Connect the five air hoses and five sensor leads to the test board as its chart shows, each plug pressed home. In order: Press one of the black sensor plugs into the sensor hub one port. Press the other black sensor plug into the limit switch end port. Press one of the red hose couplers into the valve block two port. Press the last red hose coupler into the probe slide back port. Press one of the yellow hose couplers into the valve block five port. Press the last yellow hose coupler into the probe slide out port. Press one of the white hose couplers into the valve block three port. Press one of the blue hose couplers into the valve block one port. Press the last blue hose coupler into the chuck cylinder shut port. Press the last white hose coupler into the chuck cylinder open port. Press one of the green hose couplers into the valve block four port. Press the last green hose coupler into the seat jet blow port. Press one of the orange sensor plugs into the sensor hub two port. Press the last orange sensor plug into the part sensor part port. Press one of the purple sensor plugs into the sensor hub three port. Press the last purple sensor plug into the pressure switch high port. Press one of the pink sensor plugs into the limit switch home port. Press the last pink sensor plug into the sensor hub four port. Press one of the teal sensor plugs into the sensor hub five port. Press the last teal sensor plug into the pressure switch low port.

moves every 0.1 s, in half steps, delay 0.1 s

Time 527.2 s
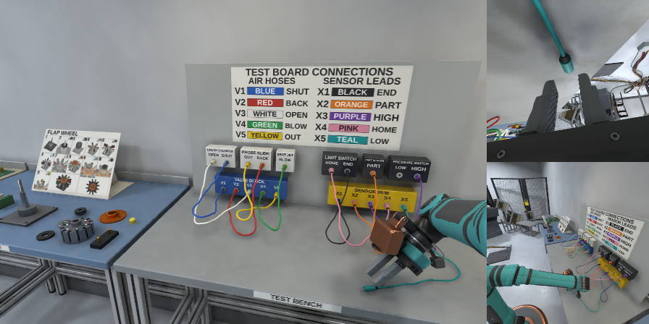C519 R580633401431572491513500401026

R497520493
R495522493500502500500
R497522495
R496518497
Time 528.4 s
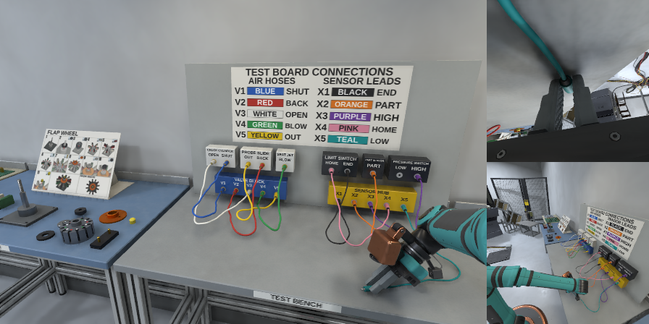C519 R579639400431572492512500401013

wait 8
R502486500500506498500
R505472505501512496500
R512458512503520494500
R518454516503528494500
R528450523502536496500
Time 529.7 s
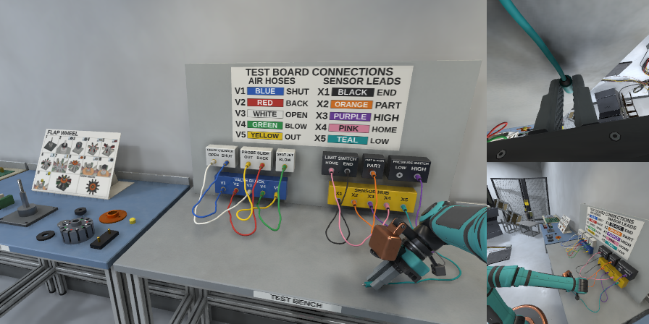C519 R580635402432574498503500400013

R537450526500540498500
R544450530500542500500
R546452531500542500500
R547454534502542502500
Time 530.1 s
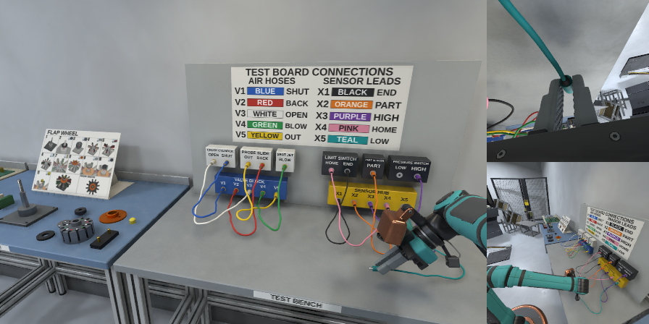C519 R586627406434574512482500402013

R549458537502542502500
R548460539502542501500
R550460540501542502500
R548458543501542502500
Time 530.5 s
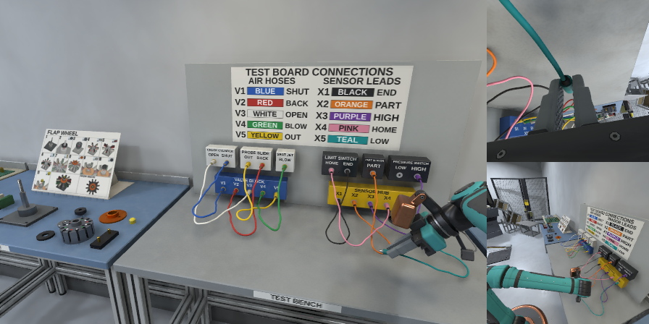C519 R596619413440574531455500411013

R547460544500542500500
R543460546502542499500
R543462546502542499500
R543462545502542499500
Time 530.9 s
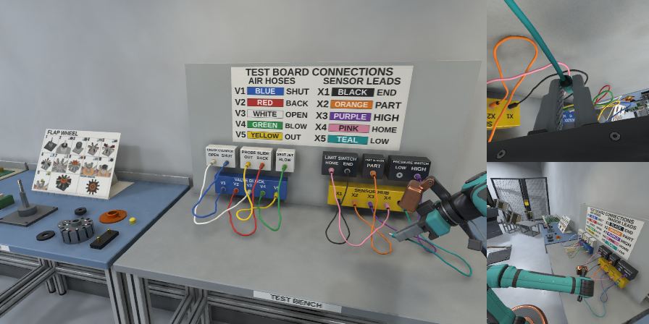C519 R603613420448573543436499423013

R544464547501544499500
R544466547501544499500
R545466549501542498500
R544468551501542498500
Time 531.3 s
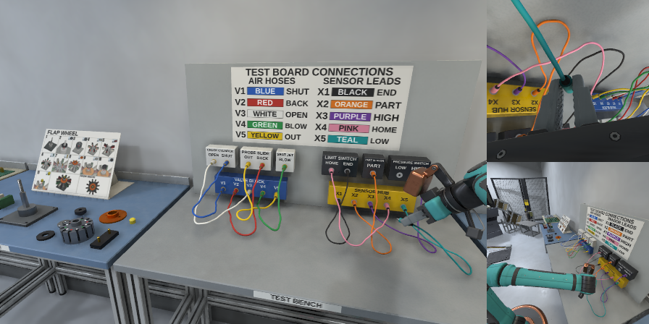C519 R612607429461573556418500443013

R542470552501542498500
R538474554501542498500
R535478557501542498500
R531482562501544498500
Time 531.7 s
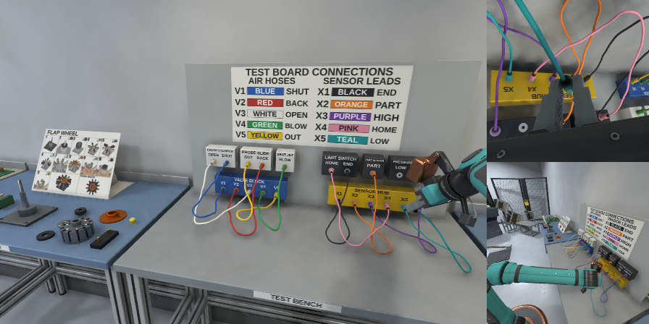C519 R620601440479573564405500469013

R528484566500544500500
R525486564502542501500
R520486565502542498500
R518486565502542498500
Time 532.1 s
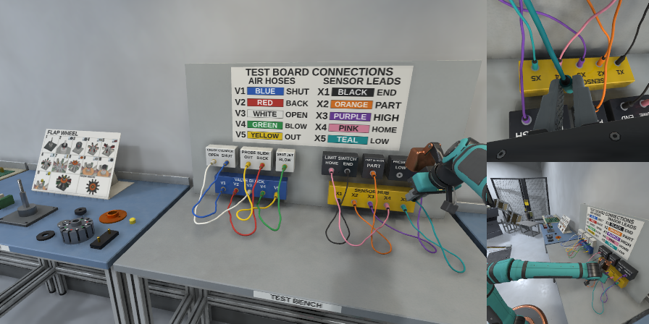C519 R626599451496574568400499495013

R518486571500542498500
R521490580500536500500
R524490584502530498500
R521490578502520498500
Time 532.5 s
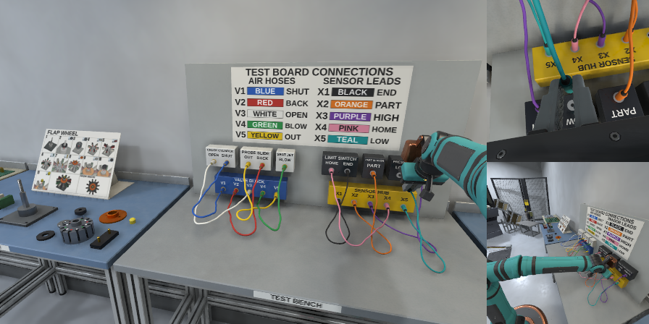C519 R630597465513574566402499519013

R515490562502512500500
R508492539
R505494523
R504496516
